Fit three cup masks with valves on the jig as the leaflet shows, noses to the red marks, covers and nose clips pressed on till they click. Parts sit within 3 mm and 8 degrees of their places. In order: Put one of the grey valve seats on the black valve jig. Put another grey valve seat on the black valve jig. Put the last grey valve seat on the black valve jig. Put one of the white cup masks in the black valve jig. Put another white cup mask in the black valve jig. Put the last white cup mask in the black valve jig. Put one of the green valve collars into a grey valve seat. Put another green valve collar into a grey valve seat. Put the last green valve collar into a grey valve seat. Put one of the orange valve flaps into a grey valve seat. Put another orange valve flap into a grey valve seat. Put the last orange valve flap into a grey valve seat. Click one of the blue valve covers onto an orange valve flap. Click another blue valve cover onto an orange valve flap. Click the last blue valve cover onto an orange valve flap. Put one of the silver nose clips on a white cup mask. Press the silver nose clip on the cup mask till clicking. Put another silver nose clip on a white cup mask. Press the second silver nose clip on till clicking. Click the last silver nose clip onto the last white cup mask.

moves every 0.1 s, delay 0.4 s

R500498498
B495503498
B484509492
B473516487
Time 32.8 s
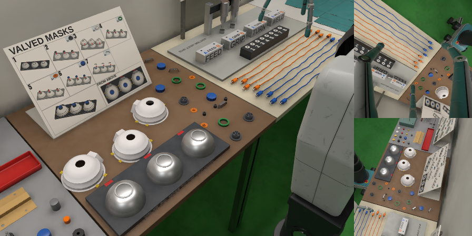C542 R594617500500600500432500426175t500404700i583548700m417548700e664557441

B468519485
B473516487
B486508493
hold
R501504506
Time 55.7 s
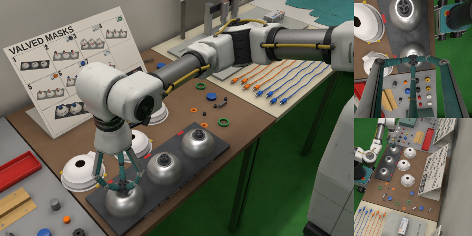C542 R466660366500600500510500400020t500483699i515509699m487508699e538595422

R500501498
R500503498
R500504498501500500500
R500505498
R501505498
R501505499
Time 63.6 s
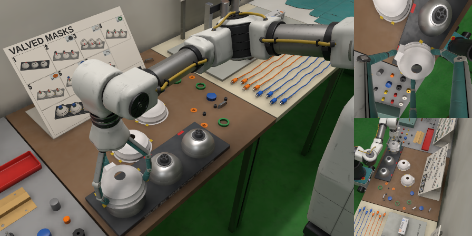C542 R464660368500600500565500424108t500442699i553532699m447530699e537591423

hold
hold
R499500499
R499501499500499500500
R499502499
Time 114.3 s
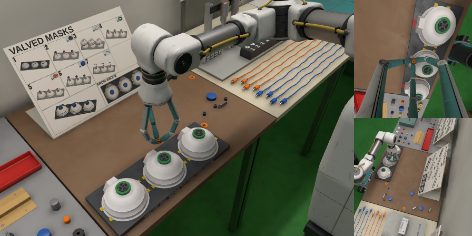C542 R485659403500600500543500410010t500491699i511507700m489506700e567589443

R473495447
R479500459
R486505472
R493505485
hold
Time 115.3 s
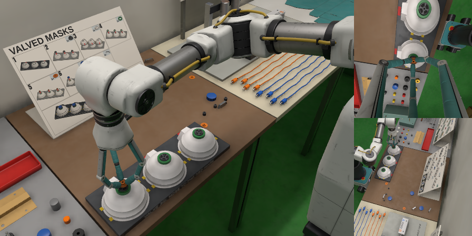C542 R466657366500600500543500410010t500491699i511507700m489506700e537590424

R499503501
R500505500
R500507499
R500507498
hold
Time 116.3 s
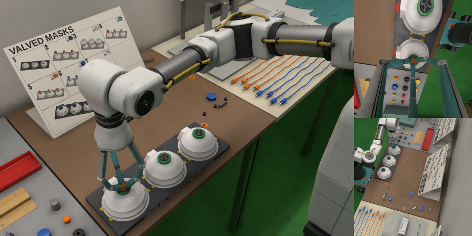C542 R466660366500600496543497410010t500491699i511507700m489506700e539592424

R500499499500500499500i486491494
Rt500507497i490493495m511494495
Rt500498499i498497498m503499498
Rt500492500i504501499m497502499
Rt500491501i505502500m495503500
Ri505503501m495503501
Ri502502501
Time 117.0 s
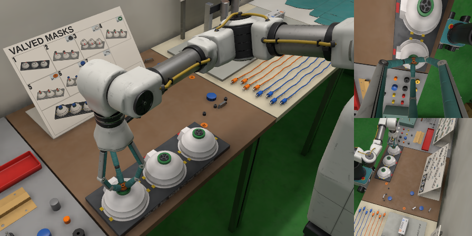C542 R466660367501600496543496410010t500491699i511507699m489506700e539592424

R500493498
R501487500i499500500
R504483509
R509486522
R515492540500501500500
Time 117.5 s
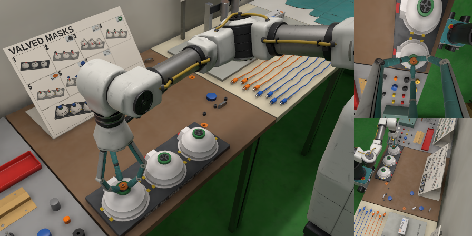C542 R466660366501600496543496410024t500482700i516509699m484509700e539592424

R519497553500502500500
R522502562501504500500
R523505564501505500500
R523506564501506500500
R523506565501506500500e544495524
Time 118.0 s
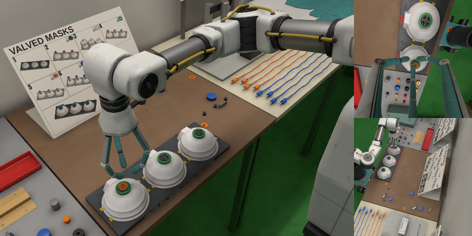C542 R469655375500600496543496410023t500482700i515509699m484509700e543590429

R523506565501506500500
R523506565501506499500
R524506564501506499500
R523505564501506500500
R524505564501506500500
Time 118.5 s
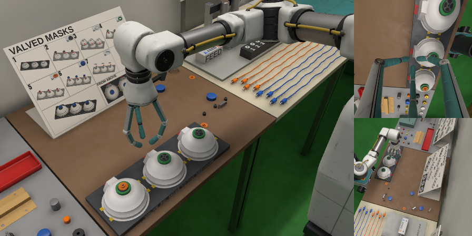C542 R478657403500600497536497407023t500482700i515509699m484509700e561589441

R523506564501506500500
R524506564501506500500
R523506564501506500500
R523505565502507500500e523495505
R523505565502506500500e519492505
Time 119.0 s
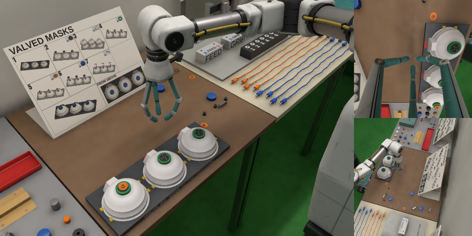C542 R488660431500600497527497404023t500482700i515509699m484509700e577587447

R523505565502506500500
R523506564501506500500
R524505564501506500500
R523505564501506500500
R523505564502506500500
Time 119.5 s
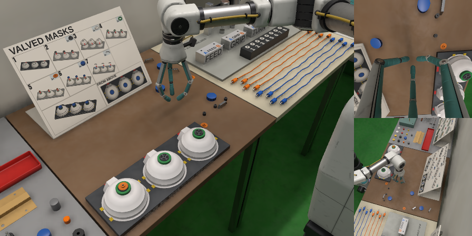C542 R497663460500600499519499402023t500482700i515509699m484509700e588585450

R523506564502506500500
R523506563502505500500
R522507559
R517509546501502500500
R512511532
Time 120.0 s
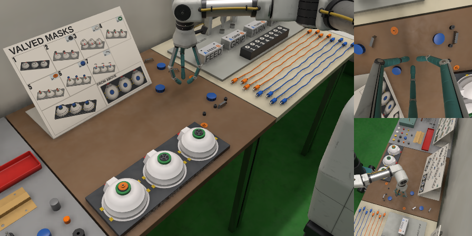C542 R507666488500600499510499400023t500482700i515509699m484509700e591584451

R506508516
R503504506
hold
hold
hold
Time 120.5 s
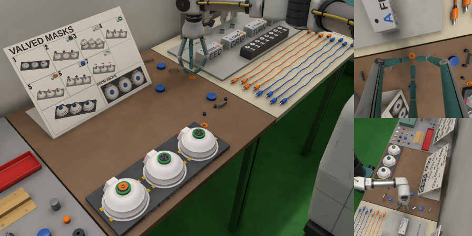C542 R514670509500600499506499400023t500482700i515509699m484509700e585585450

R501507498
R501514498e493504497
R501518498
R500514498
R500509498
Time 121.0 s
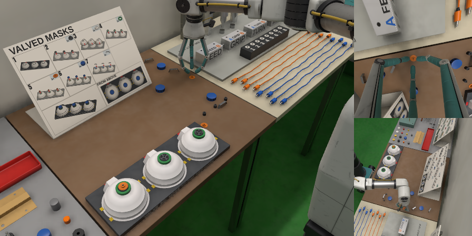C542 R514671510500600500506500400023t500482700i515509699m484509700e584585450

R500505498
hold
hold
hold
Rt500505500i496497500m504497500
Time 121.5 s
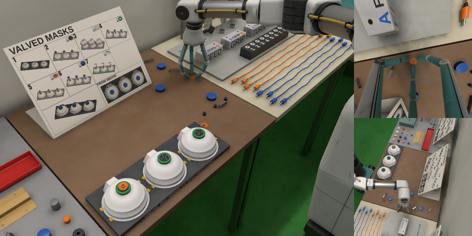C542 R514678510500600500506500400023t500482700i515509699m484509700e582587449

hold
Rt500505500i496498500m504497500
Rt500505500i496498500m504498500
Rt500505500i496498500m504498500
Rt500505500i499500500m501500500
R500498498t500505500
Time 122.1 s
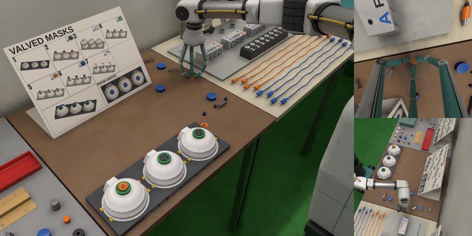C542 R514678510500600500506500400015t500486700i512507699m488507699e582587449

R500494498t500503498i495497498m505497498
R499490490t500507497i490494496m511494496
R496488477t500510495i484491493m516491493
R493487461i484491494m516491494
R491488447
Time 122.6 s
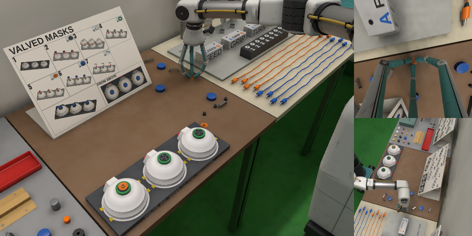C542 R514678511500600500506500400010t500492700i511507700m488507700e582587449

R488487439
R487487435e521499502
R486486434e514498502
R486486434e509498501
R487487433
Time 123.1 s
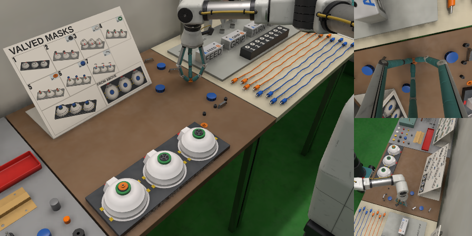C542 R512673498500600501506501400010t500492699i511507700m488507700e590586450

R487487434
R487487433
R486487434
R486487434
R486487434
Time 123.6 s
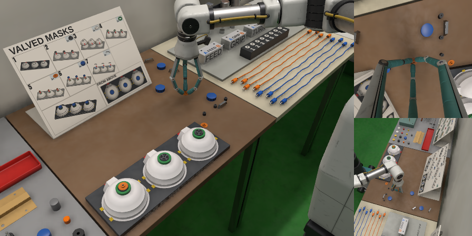C542 R507668470500600501506501400010t500492699i511507700m488507700e596586451

R486487434e483501498
R486487434
R487487434
R487487433
R487487434
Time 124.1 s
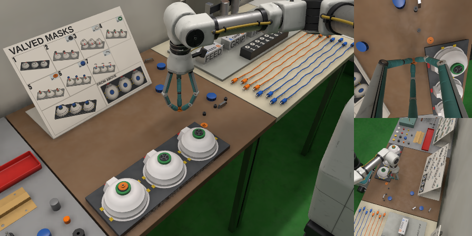C542 R501663443500600501506501400010t500492699i511507700m488507700e593588450

R486487434
R486488435
R487490437
R489494446
R492500460
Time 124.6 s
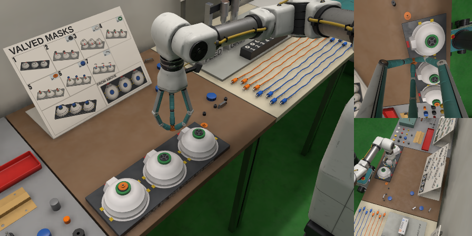C542 R496658415500600500506501400010t500492699i511507700m488507700e582589448

R496504475
hold
R500501495
hold
hold
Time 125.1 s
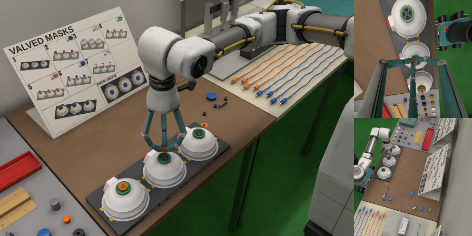C542 R491656392500600500506500400010t500492699i511506700m488507700e568591443

hold
R500499500498500500500
R500500501495500500500
R500501502493500500500
R500502502493500500500
R500503501
R500505499
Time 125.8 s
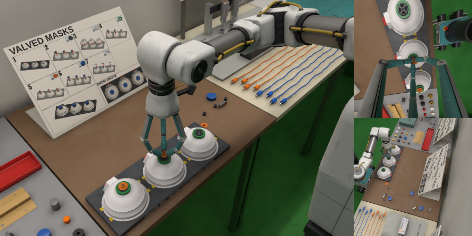C542 R491657391500600500506500400010t500492699i511506700m488507700e566592442

R500506499
R500506499
R500504499
hold
hold
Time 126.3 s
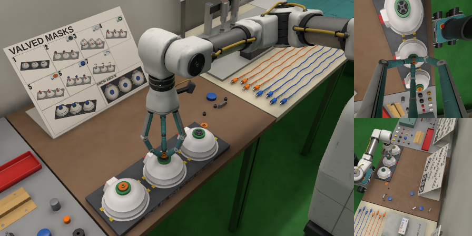C542 R491658391500600492506492401010t500492699i511506700m488507700e570594443

hold
Rt500510497i485491494
Rt500503499i491495496m509495496
Rt500490500i504502498m497502498
Rt500481501i512507500m488507500
Rt500481501i514509500m486509500
